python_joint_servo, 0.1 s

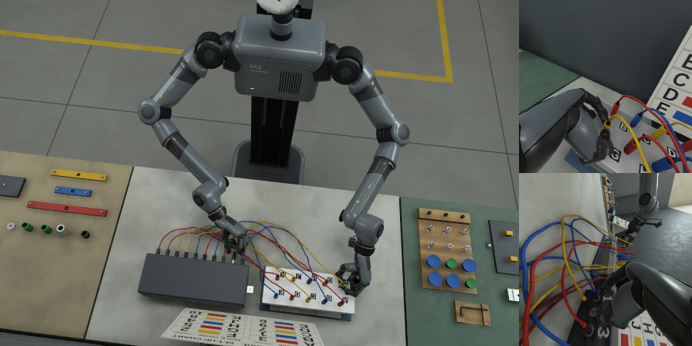R joints 31 48 -57 101 28 -19 -26, 631 -70 74, 72 4 -69, 9 98 15, 11, tips 17 27 124, 25 65 125, 6 44 75, -13 40 67. L joints 24 50 -33 88 31 -40 99, 709 293 105, 40 -59 -70, -74 -66 14, 2, tips 17 -32 107, 25 -56 109, 6 -45 64, -14 -43 56. Torso joints 731. Base. Camera 965 22 1394, -44 -3 -90, -12 99 3
right.servo_j([0.546, 0.829, -0.992, 1.765, 0.497, -0.339, -0.451])
right.gripper.move(0.011)
right.move_thumb(0.017, 0.027, 0.124)
right.move_index(0.025, 0.065, 0.125)
right.move_middle(0.006, 0.044, 0.075)
right.move_ring(-0.013, 0.040, 0.067)
left.servo_j([0.426, 0.870, -0.569, 1.541, 0.539, -0.701, 1.721])
left.gripper.move(0.002)
left.move_thumb(0.017, -0.032, 0.107)
left.move_index(0.025, -0.056, 0.109)
left.move_middle(0.006, -0.045, 0.064)
left.move_ring(-0.014, -0.043, 0.056)
torso.move(0.731)
base.move(0.000, 0.000, 0.000)

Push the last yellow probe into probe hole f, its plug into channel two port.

right.servo_j([0.556, 0.824, -0.999, 1.753, 0.506, -0.338, -0.454])
right.move_index(0.026, 0.065, 0.125)
left.servo_j([0.428, 0.851, -0.581, 1.508, 0.536, -0.686, 1.714])
left.gripper.move(0.000)
left.move_thumb(0.021, -0.054, 0.095)
left.move_index(0.023, -0.036, 0.094)
left.move_ring(-0.013, -0.042, 0.056)
